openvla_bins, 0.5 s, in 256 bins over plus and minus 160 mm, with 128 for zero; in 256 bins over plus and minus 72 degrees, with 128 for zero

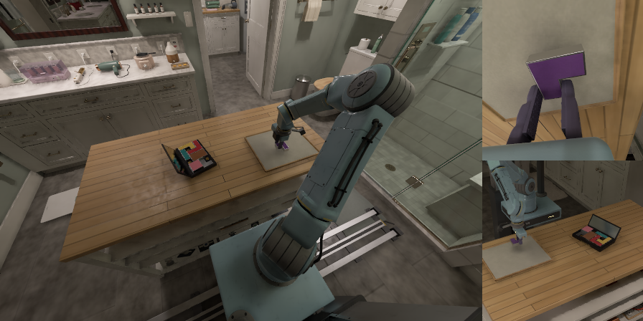R 192 -73 802, 0 64 76, 31 73 -61, 25. Camera 633, 0 -64 -77

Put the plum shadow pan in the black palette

61 134 119 128 168 176 1
